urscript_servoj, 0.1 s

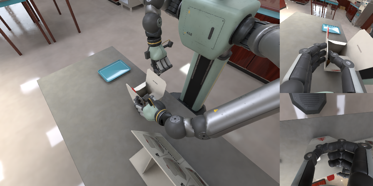R joints 126 26 -104 122 -58 26 104, 413 4 1038, 1 26 -97, 2 97 26, 0, tips 0 0 145, 23 11 108, 0 11 108, -23 11 108. L joints -64 143 30 94 27 45 -170, 569 58 997, -8 -90 -42, -99 2 14, 0, tips 0 8 145, 23 -7 146, 0 -7 146, -23 -7 146. Torso joints 677. Base. Camera 789 358 1531, -36 -50 -79, -78 62 -4
servoj([2.2062, 0.4476, -1.8127, 2.1211, -1.0147, 0.4519, 1.8232]) # right
rq_move(255) # right
set_thumb([0.000, 0.000, 0.145]) # right
set_index([0.023, 0.011, 0.108]) # right
set_middle([0.000, 0.011, 0.108]) # right
set_ring([-0.023, 0.011, 0.108]) # right
servoj([-1.1095, 2.5023, 0.5276, 1.6413, 0.4664, 0.7770, -2.9725]) # left
rq_move(255) # left
set_thumb([0.000, 0.008, 0.145]) # left
set_index([0.023, -0.007, 0.146]) # left
set_middle([0.000, -0.007, 0.146]) # left
set_ring([-0.023, -0.007, 0.146]) # left
set_torso([0.677])
set_base([0.000, 0.000, 0.0000])

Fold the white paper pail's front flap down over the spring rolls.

servoj([2.2002, 0.4482, -1.8180, 2.1086, -1.0140, 0.4537, 1.8096]) # right
set_index([0.023, 0.012, 0.108]) # right
set_thumb([0.000, 0.001, 0.141]) # left
set_index([0.023, -0.003, 0.145]) # left
set_middle([0.000, -0.003, 0.145]) # left
set_ring([-0.023, -0.002, 0.145]) # left
set_base([0.000, 0.000, 0.0002])
